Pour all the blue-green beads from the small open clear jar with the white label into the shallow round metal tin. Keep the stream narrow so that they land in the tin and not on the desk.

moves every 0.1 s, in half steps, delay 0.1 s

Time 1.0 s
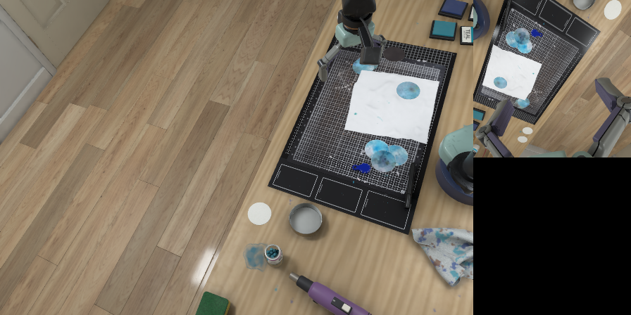C561 R528641367500600500407500464092e595597357

hold
R495506494497502500500
R483514482494502501500
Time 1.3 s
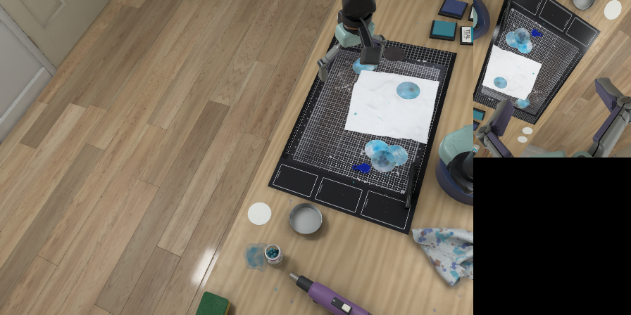C561 R528641367499600500407499464092e595598357

R472528471486506502500
R462540461478510503500
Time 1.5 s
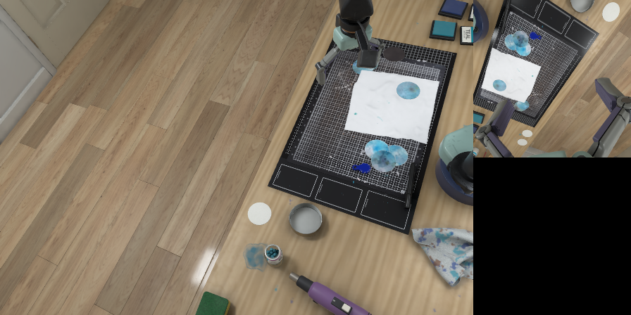C561 R526643365499600497406498465092e593598359

R456550455468514503500
R445568447459516502500
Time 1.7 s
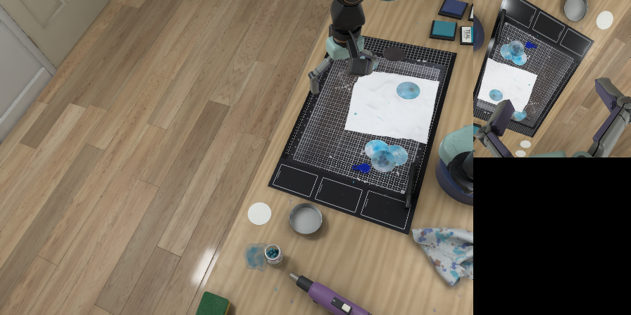C561 R522647361498599488405495470092e591599363

R437586438452518501500
R430602433449520502500
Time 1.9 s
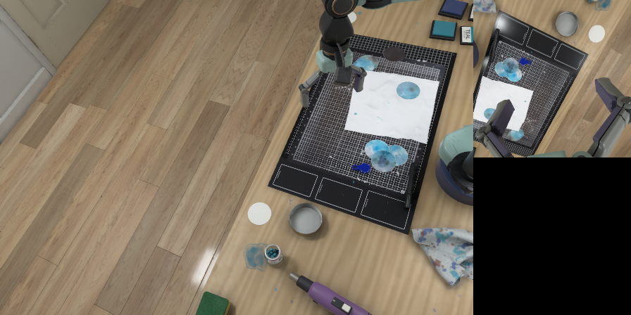C561 R517654356497597475403491476092e586602370

R430608433449520502500
R431612436448520499500
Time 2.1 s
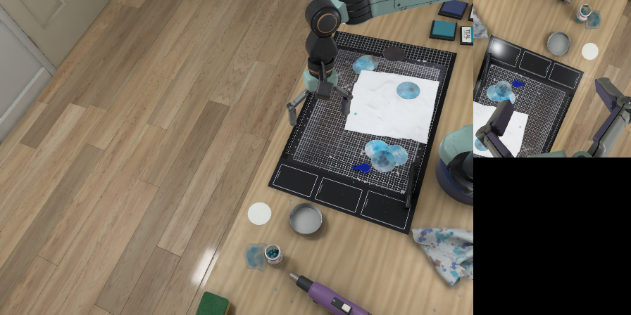C561 R511664350495592461402487483092e580606377

R432616437450518497500e415578557
R437620438451518496500
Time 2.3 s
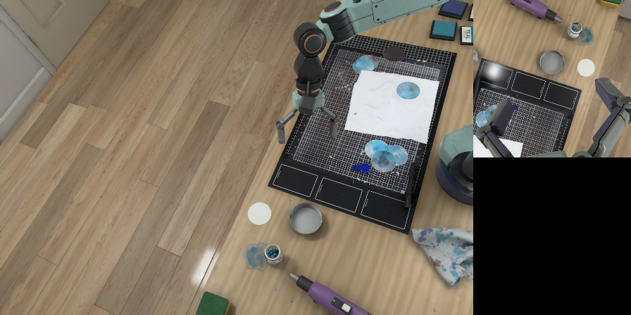C561 R504673345493585447401486491092e572613382

R439622437452516494500
R442622437450516493500
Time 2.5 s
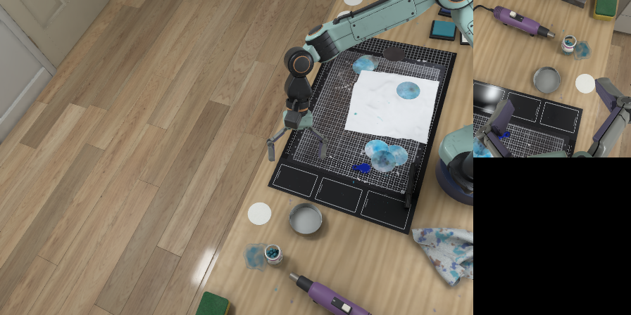C561 R499684339491576436401487498092e565622386

R445624437450514493500
R449626434450514490500
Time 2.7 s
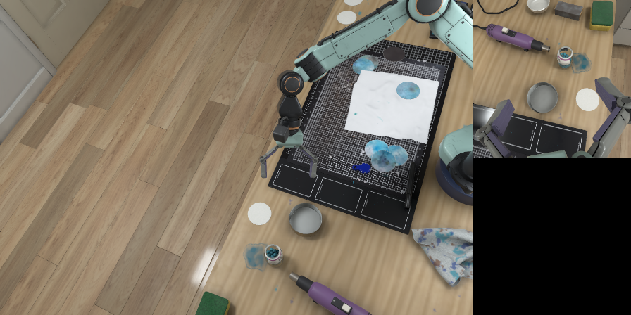C561 R494694334490566425401489504092e558633390

R455624434448512489500
R463614435450510490500
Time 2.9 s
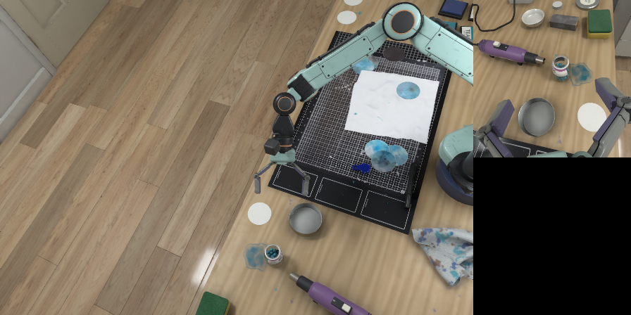C561 R490705329489554416401494509092e551648392

R473600440456508492500
R483580450471506496500
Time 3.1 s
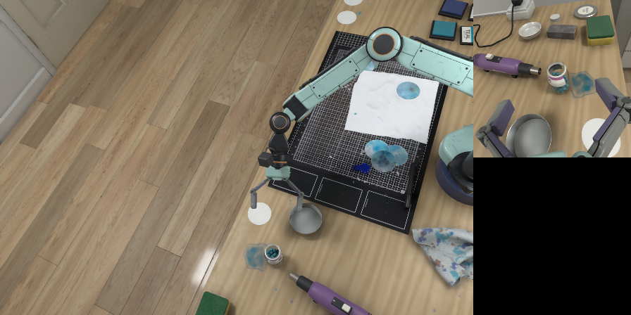C561 R487713323488541410401498513092e548662391

R491560458
R496536475
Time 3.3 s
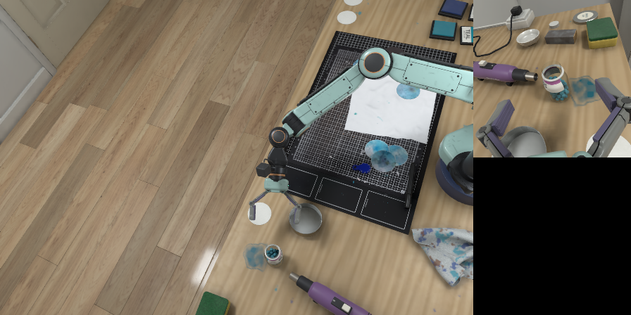C561 R486719320487536408401500514092e546670389

hold
hold
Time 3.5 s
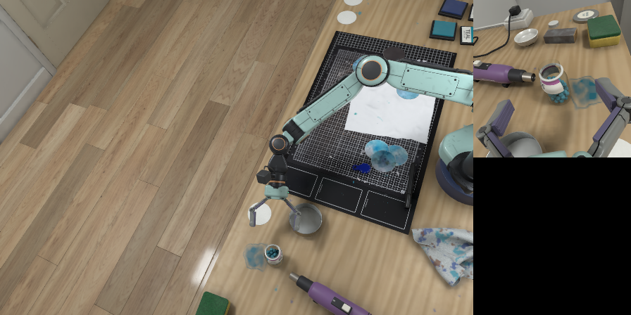C561 R485721318487536407401500514092e546671388

hold
hold
R498512489
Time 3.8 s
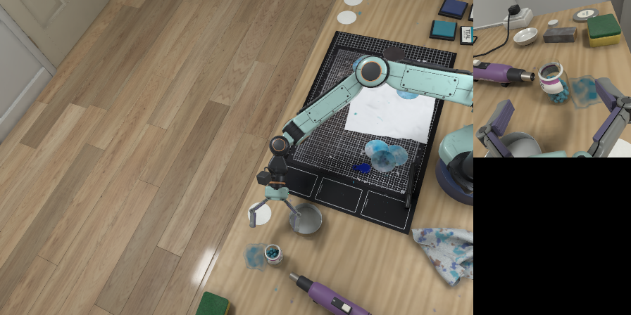C561 R485721318487536408401500514092e546671388

R496526475500500500487
R495544456
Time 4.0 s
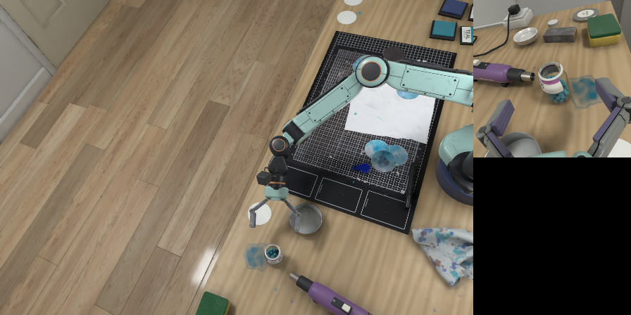C561 R485722317487536408401500514092e545673387

R495552444500498500479
R496548442
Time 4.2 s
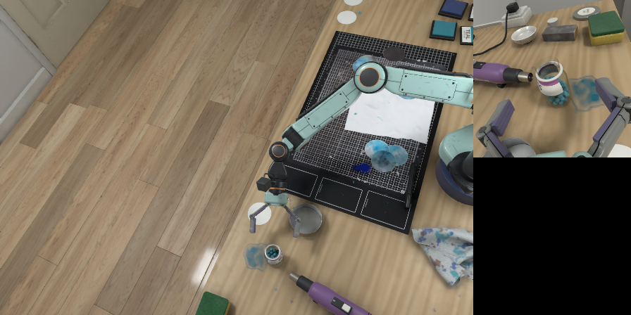C561 R485726313487536408401500514092e544676383

R494538448500500500478
R496524462
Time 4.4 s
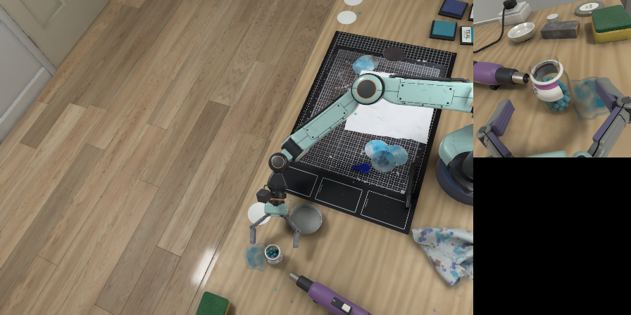C561 R484731308488536407401500513084e543680379

R496514475
R498506486
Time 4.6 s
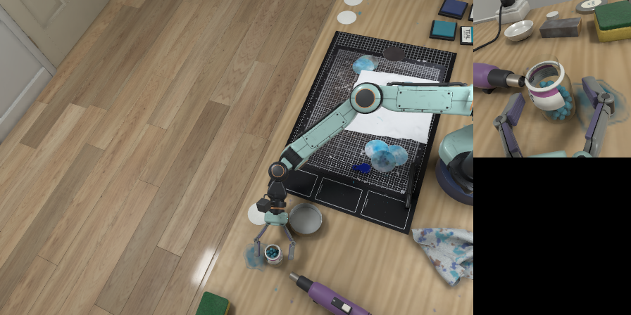C561 R484733305487536407401500514070e542681377

hold
hold
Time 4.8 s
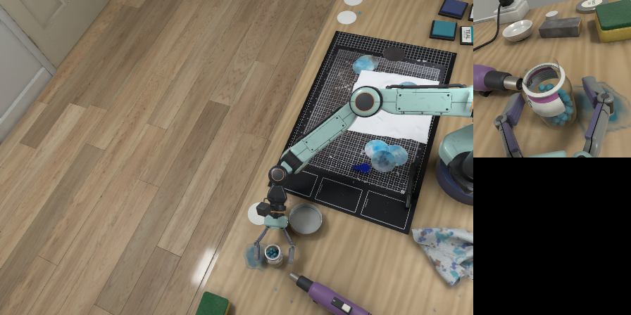C561 R484733303487536407401500514070e542682376

R500500500500500500460
R500500500500500500460
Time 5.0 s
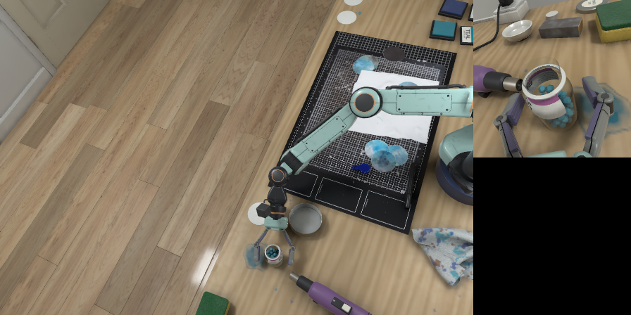C561 R484733303487536407401500514070e542682376

R500500500500500500460
hold
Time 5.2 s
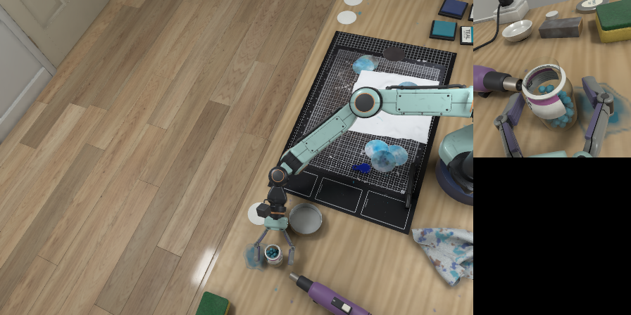C561 R484733303487536407401500514060e542682376

R500500500500500500460
R500500500500500500460
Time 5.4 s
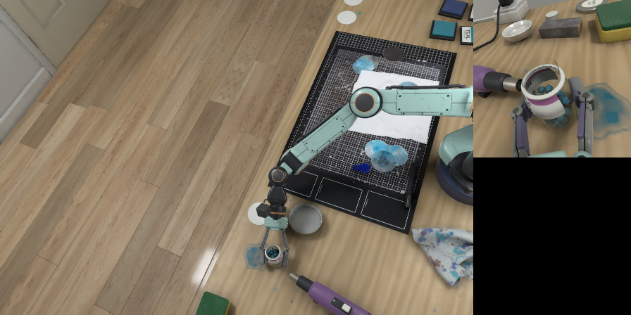C561 R484733303487536407401500514042e542682376

R500500500500500500490
R500500500500500500490
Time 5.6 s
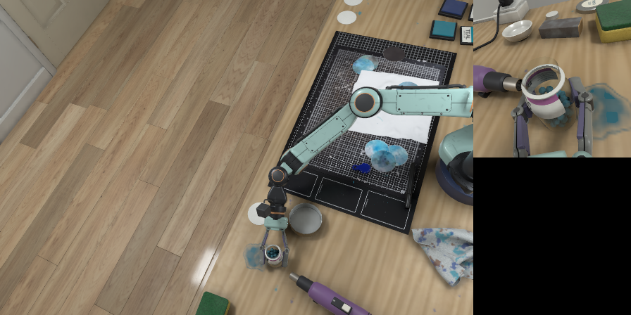C561 R484733303487536407401500514042e542682376

R500500500500500500490
hold
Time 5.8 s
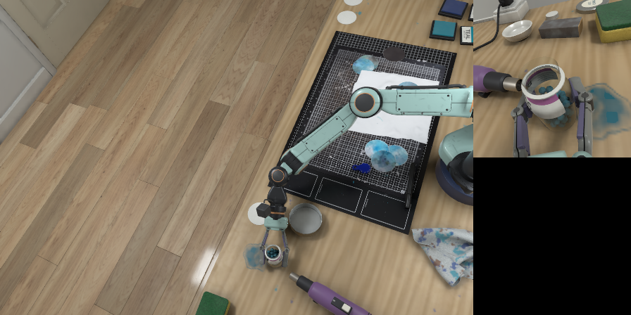C561 R484733303487536407401500514042e542682376

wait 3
R500484503503498502500
R501468506505496506500
R500460513510490517500
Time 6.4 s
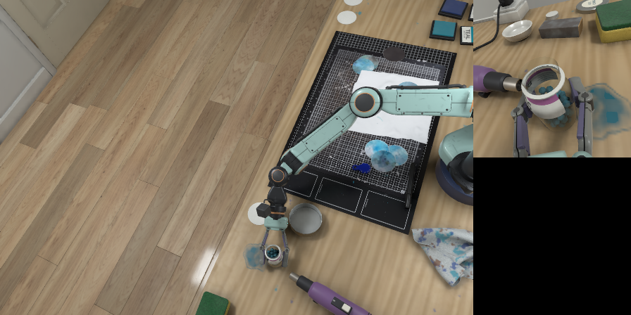C561 R484732303487536408401499513042e542679377

R503462520515482526500
R504464528521476538500
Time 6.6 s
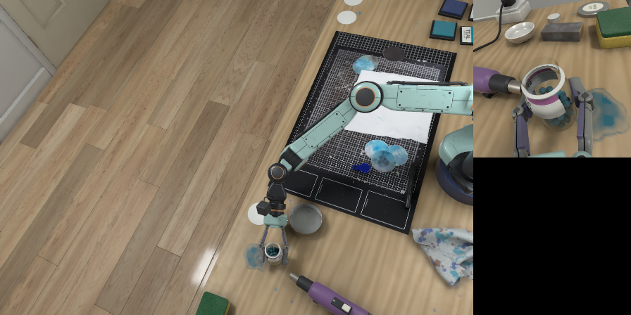C561 R484728305488539409401493510042e542675378

R506466535526472545500
R508472543528470549500
